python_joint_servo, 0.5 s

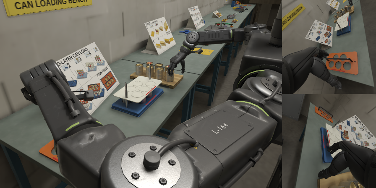R joints 79 84 -88 97 118 -56 -54, 463 -392 134, 0 0 -100, 57 82 0, 66, tips 12 0 105, 20 79 105, 6 79 105, -8 34 55, -18 33 50. L joints 106 76 -100 101 110 -61 -27, 502 324 242, 0 0 -100, -67 74 0, 81, tips 13 10 103, 18 -89 104, 3 -90 105, -11 -90 102, -24 -88 86. Torso joints 759. Base. Camera 106 623 587, 44 -76 -49, -87 -50 -1
right.servo_j([1.377, 1.471, -1.540, 1.685, 2.051, -0.972, -0.946])
right.gripper.move(0.066)
right.move_thumb(0.012, 0.000, 0.105)
right.move_index(0.020, 0.079, 0.105)
right.move_middle(0.006, 0.079, 0.105)
right.move_ring(-0.008, 0.034, 0.055)
right.move_little(-0.018, 0.033, 0.050)
left.servo_j([1.846, 1.328, -1.740, 1.767, 1.927, -1.063, -0.463])
left.gripper.move(0.081)
left.move_thumb(0.013, 0.010, 0.103)
left.move_index(0.018, -0.089, 0.104)
left.move_middle(0.003, -0.090, 0.105)
left.move_ring(-0.011, -0.090, 0.102)
left.move_little(-0.024, -0.088, 0.086)
torso.move(0.759)
base.move(0.000, 0.000, 0.000)

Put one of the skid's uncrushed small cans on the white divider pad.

right.servo_j([1.379, 1.480, -1.538, 1.703, 2.045, -0.970, -0.936])
right.move_thumb(0.013, 0.000, 0.105)
right.move_little(-0.018, 0.032, 0.050)
left.servo_j([1.849, 1.340, -1.738, 1.775, 1.928, -1.065, -0.466])
base.move(0.070, -0.089, 0.000)
